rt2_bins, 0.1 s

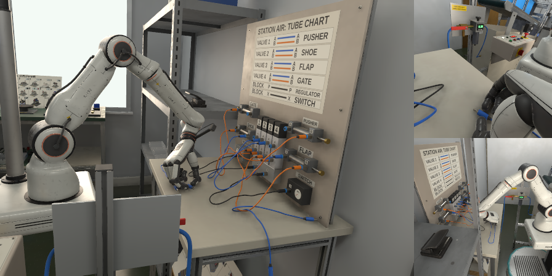R 512 -78 857, 17 -39 -90, -93 -37 -1, 6, tips 25 47 154, 25 86 156, 9 62 105, -14 57 93, -30 56 85. Base. Camera 74 -988 1311, 46 85 -24, 88 -46 8

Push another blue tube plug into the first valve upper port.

0 128 128 128 128 128 128 242 128 128 128 128 128 128 128 128 128 128 128 128 128 128 128 128 128 128
